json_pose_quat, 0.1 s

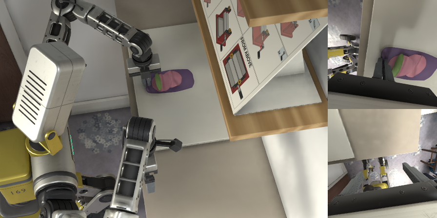R 309 -179 1062, 0 0 -100, 0 -100 0, 110. L 395 263 868, 4 -1 -100, 100 -7 4, 4. Base. Camera 245 -801 2274, 11 55 -83, 97 -23 -3
{"right": {"position": [0.309, -0.179, 1.062], "rotation": [0.000, -1.000, 0.000, 0.000], "gripper": 0.110}, "left": {"position": [0.395, 0.263, 0.868], "rotation": [0.015, 0.731, 0.682, 0.013], "gripper": 0.004}, "base": [0.000, 0.000, 0.000]}

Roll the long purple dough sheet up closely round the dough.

{"right": {"position": [0.309, -0.178, 1.061]}, "left": {"position": [0.396, 0.263, 0.869], "rotation": [0.014, 0.731, 0.682, 0.011], "gripper": 0.006}}
